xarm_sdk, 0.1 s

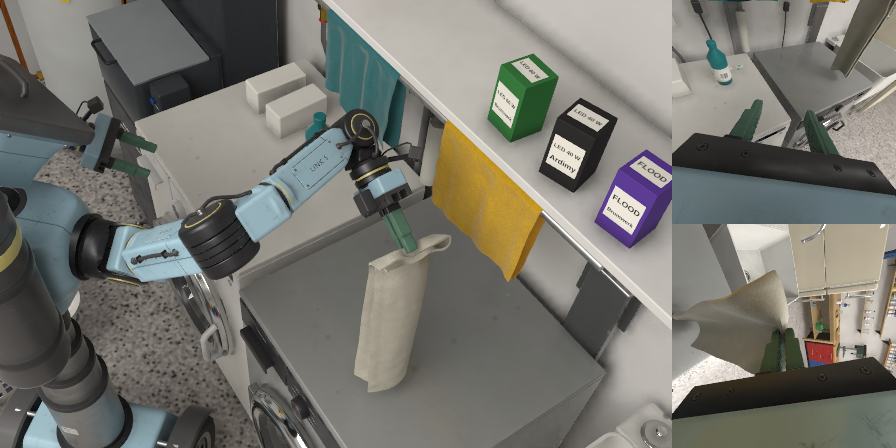R 62 -731 438, -60 -60 -53, -37 -38 85, 6. L 270 -170 297, 17 -88 -45, -99 -15 -7, 58. Camera -727 -746 1422, 63 11 -77, 21 -98 3
right.set_servo_cartesian([62.4, -731.2, 437.7, 122.0, 0.4, -44.9])
right.set_gripper_position(48)
left.set_servo_cartesian([270.1, -169.7, 297.3, -171.3, -63.1, -89.1])
left.set_gripper_position(450)

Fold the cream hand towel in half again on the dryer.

right.set_servo_cartesian([62.3, -731.2, 438.4, 121.8, 0.4, -44.9])
right.set_gripper_position(38)
left.set_servo_cartesian([270.2, -169.7, 297.7, -171.2, -63.1, -89.1])
